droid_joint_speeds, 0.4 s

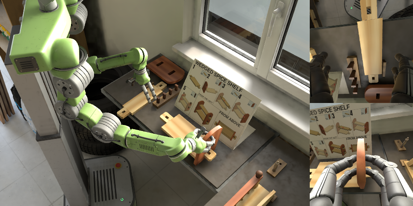R joints 33 -18 64 52 80 -93 54, 584 -289 1017, 66 49 -56, 54 -84 -10, 11, tips 19 -14 145, 18 13 145, -18 13 145, -18 -14 145. L joints -11 -44 62 88 46 -128 -8, 360 143 926, 5 -2 -100, -42 91 -4, 126, tips 18 84 140, 18 -84 141, -18 -84 141, -18 85 140. Torso joints 814. Base. Camera 245 -1096 2201, 9 67 -74, 98 -17 -3

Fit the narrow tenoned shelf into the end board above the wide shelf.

[0.00, 0.00, 0.00, 0.00, 0.00, 0.00, 0.00, 1.00, 0.000, 0.000, 0.000, 0.000, 0.000, 0.000, 0.000, 0.000, 0.000, 0.000, 0.000, 0.000, 0.21, -0.14, 0.08, 0.03, 0.08, -0.09, 0.12, 0.00, 0.000, 0.000, 0.000, 0.000, 0.000, 0.000, 0.000, 0.000, 0.000, 0.000, 0.000, 0.000, 0.000, 0.000, 0.000, 0.000]
